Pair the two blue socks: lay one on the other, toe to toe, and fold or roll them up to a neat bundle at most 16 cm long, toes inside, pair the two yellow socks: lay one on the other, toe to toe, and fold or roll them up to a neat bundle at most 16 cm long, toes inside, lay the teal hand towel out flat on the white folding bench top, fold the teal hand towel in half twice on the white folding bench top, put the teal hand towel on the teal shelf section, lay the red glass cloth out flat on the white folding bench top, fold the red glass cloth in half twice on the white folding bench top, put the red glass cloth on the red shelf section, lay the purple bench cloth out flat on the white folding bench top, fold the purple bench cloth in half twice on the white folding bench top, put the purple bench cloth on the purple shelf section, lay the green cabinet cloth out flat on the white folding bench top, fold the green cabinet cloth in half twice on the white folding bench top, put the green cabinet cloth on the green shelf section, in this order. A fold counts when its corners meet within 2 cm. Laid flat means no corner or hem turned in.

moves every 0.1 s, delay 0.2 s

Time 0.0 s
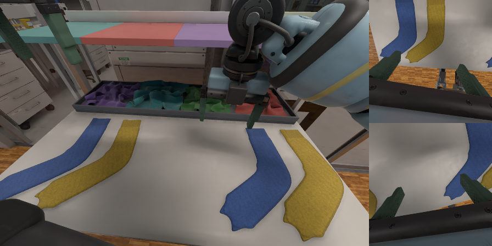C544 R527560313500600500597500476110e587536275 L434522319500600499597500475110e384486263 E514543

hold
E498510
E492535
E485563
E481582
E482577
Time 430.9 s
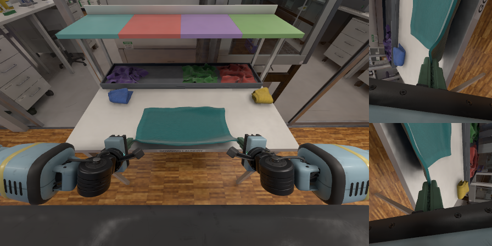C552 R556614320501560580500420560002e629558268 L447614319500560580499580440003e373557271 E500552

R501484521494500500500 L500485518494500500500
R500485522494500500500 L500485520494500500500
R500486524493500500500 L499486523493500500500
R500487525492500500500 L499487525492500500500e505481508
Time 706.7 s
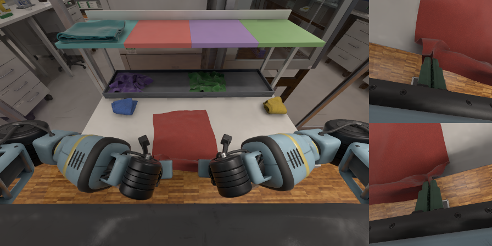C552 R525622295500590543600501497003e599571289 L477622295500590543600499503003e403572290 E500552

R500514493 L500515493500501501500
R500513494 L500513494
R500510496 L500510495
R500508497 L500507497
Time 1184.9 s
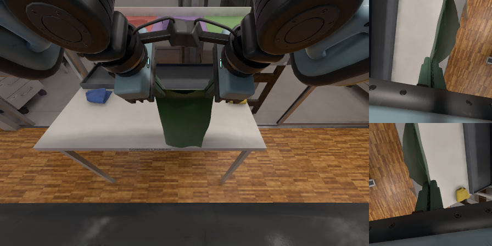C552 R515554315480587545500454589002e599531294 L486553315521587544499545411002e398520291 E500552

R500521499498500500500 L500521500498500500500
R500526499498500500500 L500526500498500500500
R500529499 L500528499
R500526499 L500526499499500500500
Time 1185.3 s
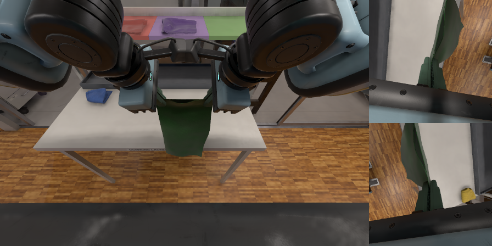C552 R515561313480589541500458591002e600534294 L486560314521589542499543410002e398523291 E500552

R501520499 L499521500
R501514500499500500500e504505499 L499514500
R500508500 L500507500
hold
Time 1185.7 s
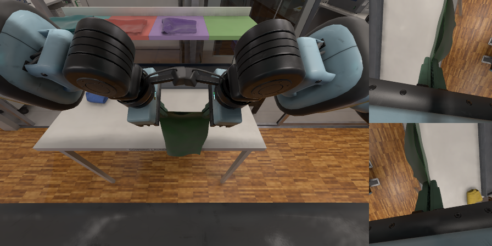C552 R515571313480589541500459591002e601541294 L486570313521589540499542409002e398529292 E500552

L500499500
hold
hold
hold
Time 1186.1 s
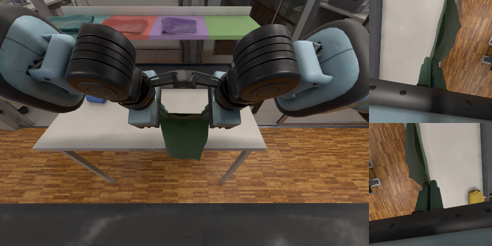C552 R515572313480589540501459591002e601541294 L486571313521589540499542409002e398530293 E500552

hold
hold
hold
hold
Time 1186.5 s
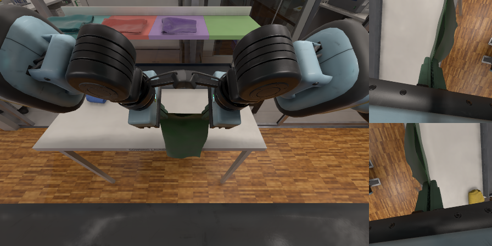C552 R515572313480589540501459591002e601541294 L486571313521589540499542409002e398530293 E500552

hold
hold
hold
hold
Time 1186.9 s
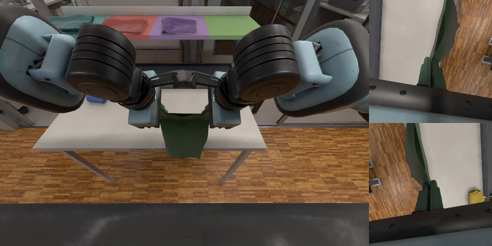C552 R515572313480589540501459591002e601541294 L486571313521589540499542409002e398530293 E500552

R501502504501500500500 L500503504
R501505509 L500506509e499501500
R501509516501500500500 L500510515501500500500
R500511521501500500500 L499512520
R500512523502500500500 L499513523501500500500
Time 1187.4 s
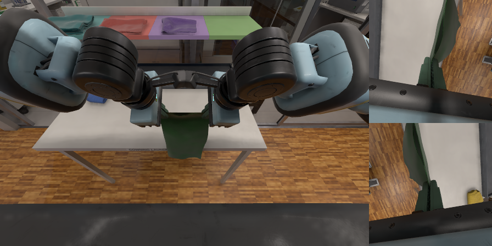C552 R515573315480589541500458591002e602541294 L487573316521589541499542409002e398530293 E500552

R500512523502500500500 L499514524501500500500
R501513524502500500500 L500514524502500500500
R501514526502500500500 L500515525
R501515528502500500500 L500515527502500500500
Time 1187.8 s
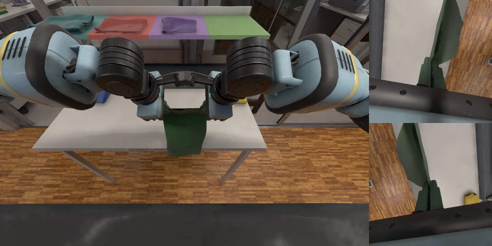C552 R515578325480588543500456590002e602545293 L486578325521588542499543410002e398534293 E500552

R501516528502500500500 L499516528502500500500e504507502
R501516529503500500500 L499516529503500500500
R500515529 L500515529
R501515528502500500500 L500515528502499500500
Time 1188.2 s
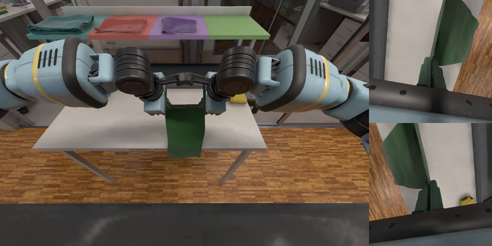C552 R515585337480587545500454589002e601549294 L487585337521587544499546411002e399539294 E500552

R501512527502500500500 L499512527
R501510526502500500500e494502502 L500511525502500500500
R501509525e493500503 L500509525502500500500
R500508526502501500500 L499508525502500500500
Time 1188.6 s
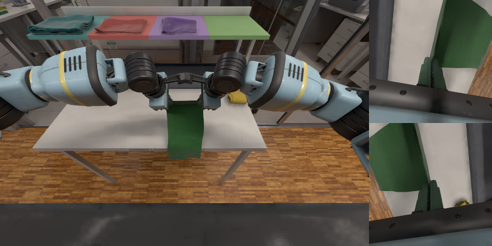C552 R515591349479586547500452588002e599553294 L487591349521586546499548412002e402543296 E500552

R500508526502501500500 L499509526502500500500
R500507526502500500500 L499507526502500500500
R501506525502500500500 L500506524502500500500
R501506523502500500500 L500506523
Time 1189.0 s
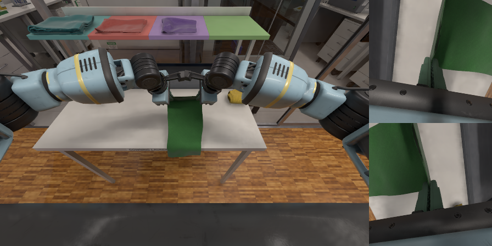C552 R515595360480585549500450586002e595554296 L487595360521585549499550413002e405545297 E500552

R500505521 L500506522502500500500
R500505519501500500500 L500505519e509500503
R500503516502500500500 L500503515
R500502510 L500501510501500500500
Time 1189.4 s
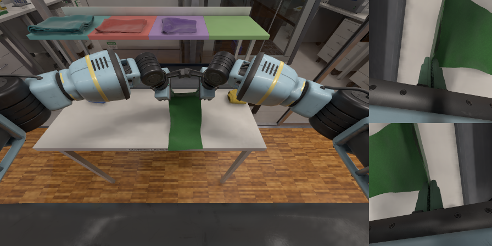C552 R515597370479584551500448586002e591555297 L487598369521584550499552414002e410548299 E500552

R500502506 L500502506
hold
R501500501 L500500501
hold
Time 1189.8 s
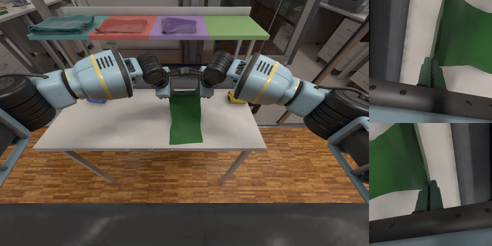C552 R515599374479583552500447585002e588556298 L487599374521583551499552415002e412548300 E500552

hold
L500500500
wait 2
R500500498 L500500497
R501500496 L500500494
R501501492501501500500 L501500490501499500500
R501502489 L501501487
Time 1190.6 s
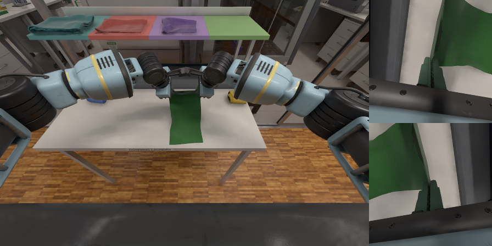C552 R515599374479583552500447585002e588556298 L487599373521583551499553415002e412548300 E500552

R501503486501500500500 L501502483501500500500
R502503485501500500500 L501502481502500500500
R502503485501501500500 L501503482
R501504486502501500500 L501504483502500501500
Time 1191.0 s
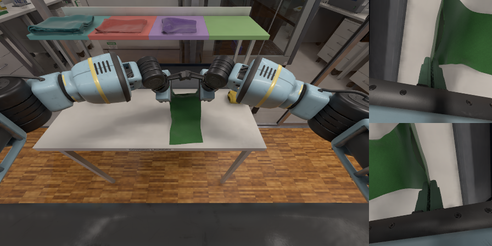C552 R516599369480582553500446584002e591557297 L487599368521583553499554416002e410548299 E500552

R502506486502500500500e509501496 L501505484502500501500
R502508486502500499500 L501507484502500500500
R502509486503500499500 L501509484503500500500
R501513485503500500500 L501513484503500500500
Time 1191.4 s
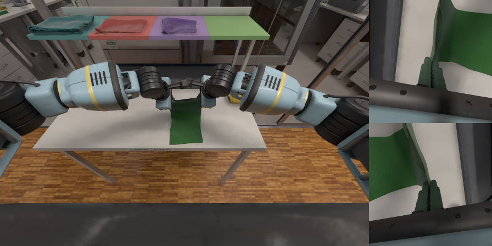C552 R516601363480581555501444583002e595558295 L488601360520581555499556417002e406550297 E500552

R501515485504500500500 L501516484503500500500
R501517485504500500500 L501517484504500500500e496509497
R501517485504500500500 L501517485505500500500
R501517485504500500500 L501517485504500500500
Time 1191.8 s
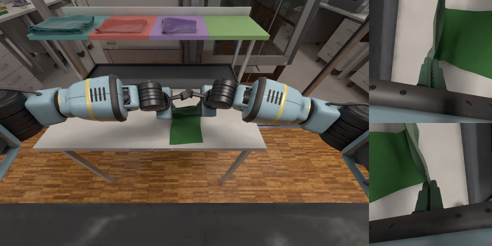C552 R517606356480578559501440580002e599562293 L488606353520578559499560420002e404554296 E500552

R501516486504500500500 L501516486504500500500
R500515487505501500500 L500515487504500500500
R500514488505501500500 L500513488505500500500
R500513489504500500500 L500512488505500500500
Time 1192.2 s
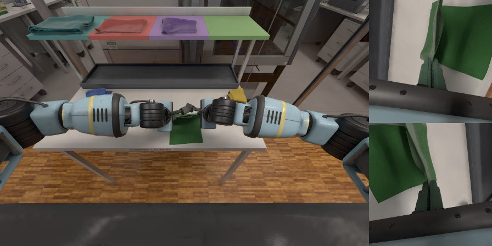C552 R517613350480574564501435576002e601567290 L489614347520575564499565424002e403559295 E500552

R500511490504500500500 L500511489504500500500
R500511490505500499500 L500510490504500500500
R500510490505500499500 L499510491505500500500
R500510491505500500500 L499510491505500500500
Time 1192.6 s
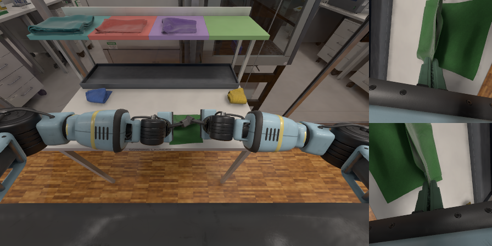C552 R517619345480570569501430572002e602573287 L489619342520570568499570429002e402564293 E500552

R500510492505500500500 L500510491505500500500
R501510492505500500500e501507496 L500509492505500500500
R501509493505500500500 L500509492505500500500e501508498
R500509493505500500500 L500510492505500500500
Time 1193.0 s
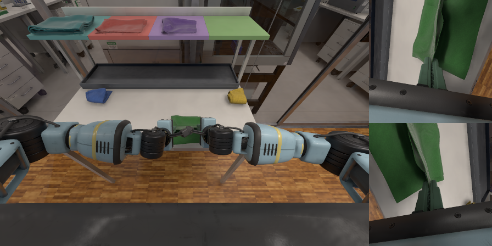C552 R517623341480565574500425566002e603577284 L489623338520565573499575434002e402569291 E500552

R501510492505500500500 L500510493505500500500
R500509492505500500500 L500510493505500500500
R500508494505500500500 L500509493505500500500
R500508495505500500500 L499508494505500500500
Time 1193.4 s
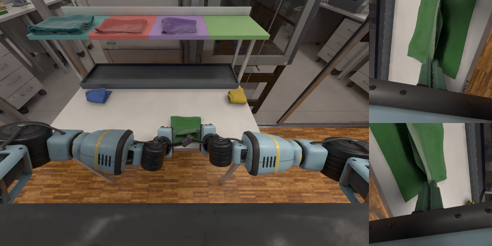C552 R517627337480559578501420560002e603581282 L489627335521559578499580439002e403573290 E500552

R500506496 L500506495504500500500
R500504497502501500500 L500503497
hold
hold
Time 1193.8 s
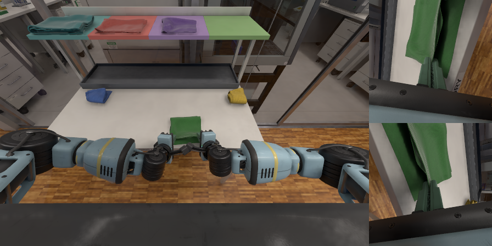C552 R517630335480554582500417555002e603584280 L489630332521554582499584445002e403578288 E500552

R500500500
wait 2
R501499500500499500515 L499500499500500500514
R501499500500499499511 L499500498501500500511
R501499500 L499499497
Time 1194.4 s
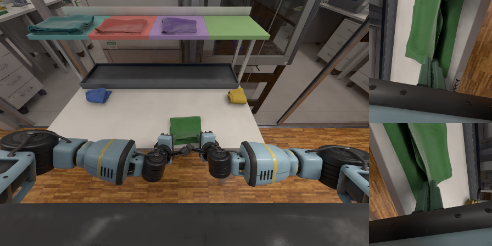C552 R517631335480553582501416554002e603585280 L489631332521554582499584445002e403578288 E500552

R500498500500500500506 L499498498500500500506
R501497501 L499497500
R501496502500500500506 L500496501500500500508
R500497502 L500497502
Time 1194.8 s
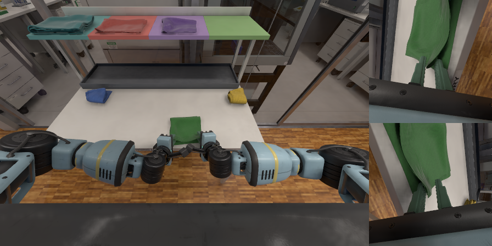C552 R517630335480553582500416554020e603585280 L488630331520553582499584446019e403578287 E500552

R499497502 L500497502
R499498500 L500498500
R500499497 L500498497
R500500493 L500499494
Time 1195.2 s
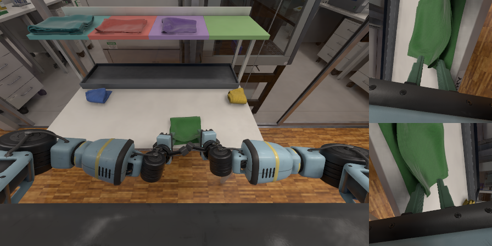C552 R517629336480553582500416554026e603584280 L488629331520553582499584446027e402577288 E500552

R500500491500500500504 L500500492500500501504
R500500491 L500500491
R500500491 L500500490500500500500e500500500
R500499491 L500500490
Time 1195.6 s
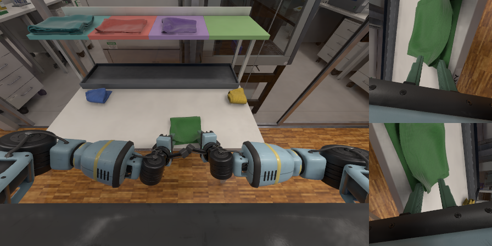C552 R517628333480553582500416555030e604584279 L488628329520553582499584446031e402578287 E500552

R500499491 L500499492
R500497493498500500500 L500497493497500500500
R500494494495500500505 L500494494495500500505
R500492495494500500500 L500493495494500500500
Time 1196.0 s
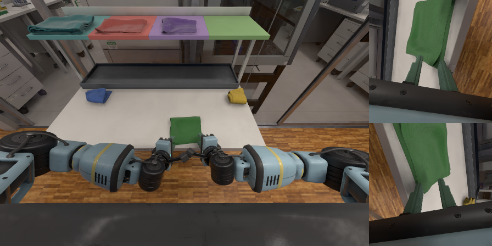C552 R517628329480554582500416555030e604585278 L488628325520554582499584445031e402578287 E500552

R500494496494500500500e501491505 L500494496495500500500
R500496498 L500496498497500500500
hold
hold
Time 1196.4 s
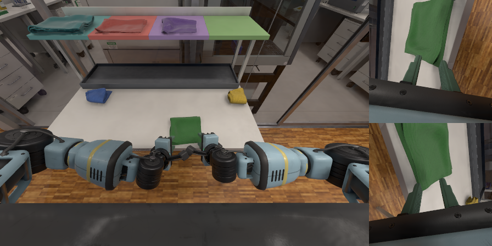C552 R517625327480560578500421561035e605583280 L488625323520560578499579439036e401576288 E500552

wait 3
R500497502497500500504 L500496502497500500504
R500494504494500500503 L501492504493500500500
R499493506491500501500 L501491507491500500500
R499495507489500501500 L501493509489500500500
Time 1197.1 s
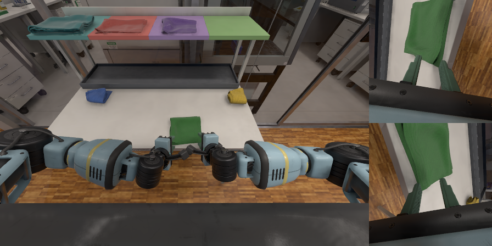C552 R517625327480561576500422563039e605582280 L488625323520561576499578437040e401575288 E500552

R499497510488500500500 L500496512488500500500
R499500513487500500500 L500500515487500500500
R500502516486500500500 L500503516486500500500e502484507
R500503518486500500504 L500502518486500500500
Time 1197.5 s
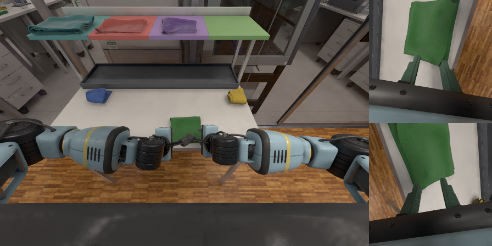C552 R517623330480572566500432574038e605577283 L488622327520572566499567426040e400569290 E500552

R499502518487500500500 L500502519486500500500
R499502516488500500500 L500503517488500500500
R499501512490500500500 L499502513491500499500
R500501508494500501500e495493505 L499501508494500499500
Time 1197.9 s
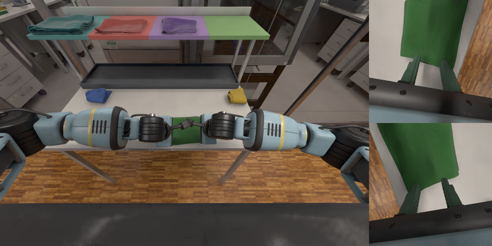C552 R517624338480584551501449586042e602572287 L488623334520585550499551414040e402563293 E500552

R500500504 L499500504497500500500
R501500502499500500503
R500500500 L500500500
R500499500500500500495
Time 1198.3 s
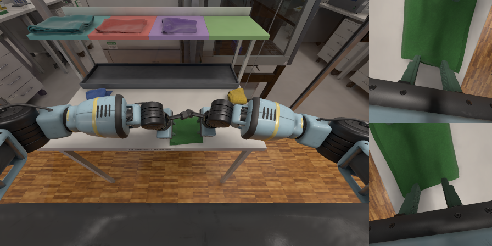C552 R517624342479588542501457590042e600570290 L488624339520589541499542409040e403561294 E500552

hold
hold
hold
L499501499
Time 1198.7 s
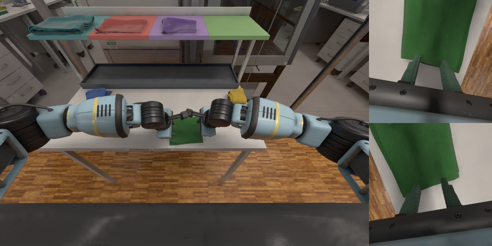C552 R517624342479589541501458591040e600569290 L488624339520589541499542409040e403561294 E500552

L499503497
L498504495
L497505493
L496505494
L497506495
